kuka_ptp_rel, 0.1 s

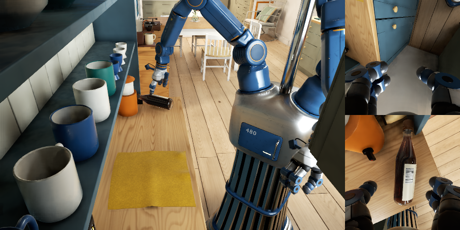R joints 28 28 -48 115 -140 -18 -118, 197 -592 1029, 6 -20 -98, -96 -26 0, 90, tips 0 -57 116, 15 56 118, -15 56 118. L joints -40 43 -61 128 106 23 -137, 470 230 1075, 47 -4 -88, -76 49 -42, 48, tips 0 36 116, 15 -34 117, -15 -34 117. Torso joints 331. Camera 1069 286 1588, -64 -57 -51, -66 75 1

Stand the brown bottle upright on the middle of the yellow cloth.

R: PTP_REL {A1 1.50, A2 2.20, A3 0.56, A4 -2.08, A5 0.17, A6 -2.46, A7 0.26}
R: GRIP(90.8)
L: PTP_REL {A1 0.02, A2 0.02, A3 0.03, A4 -0.04, A5 -0.04, A6 -0.02, A7 0.06}
L: GRIP(47.8)
